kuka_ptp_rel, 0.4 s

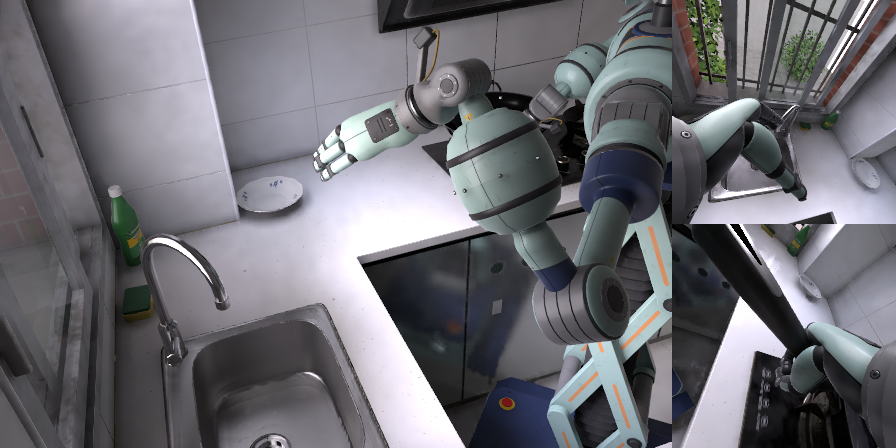R joints 36 83 -77 136 19 -45 54, 367 -298 99, 4 -11 -99, 91 41 -1, 0, tips 20 43 115, 20 38 98, 5 30 88, -8 24 75. L joints -6 73 58 121 81 -93 84, 419 473 529, 50 -56 -67, -66 -74 13, 96, tips 15 12 123, 21 -106 124, 4 -106 125, -13 -107 122. Torso joints 509. Camera 30 1192 939, 43 -71 -56, -88 -47 -9

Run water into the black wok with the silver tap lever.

R: PTP_REL {A1 0.22, A2 0.18, A3 0.17, A4 0.10, A5 0.56, A6 0.00, A7 -0.32}
R: SET_thumb({thumb_x 0.3, thumb_y 0.9, thumb_z -0.7})
R: SET_index({index_x 0.0, index_y 1.0, index_z -2.3})
R: SET_middle({middle_x 0.1, middle_y -0.1, middle_z -1.1})
R: SET_ring({ring_x -0.7, ring_y 2.9, ring_z -0.3})
